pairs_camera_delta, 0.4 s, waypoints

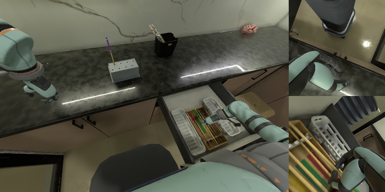R 392 184 646, -10 45 89, -95 24 -22, 0, tips 15 30 90, 16 45 92, 6 37 58. L -370 5 335, -81 31 50, -59 -49 -64, 21, tips 13 -23 104, 17 -56 106, 3 -56 105. Base. Camera 681, 5 -54 -84

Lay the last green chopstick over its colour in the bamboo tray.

R: position x=+6 y=+7 z=+3 rotation rx=-1.1 ry=+1.0 rz=-0.1 grip=+1 thumb thumb_x=+1 thumb_y=+1 thumb_z=+0 index index_x=+1 index_y=-3 index_z=-1 middle middle_x=+0 middle_y=+0 middle_z=-1 | L: position x=+0 y=+0 z=+0 thumb thumb_x=+0 thumb_y=+0 thumb_z=+0 index index_x=+0 index_y=+0 index_z=+0 middle middle_x=+0 middle_y=+0 middle_z=+0 | base forward=+0 left=+0 turn_left=+0.0
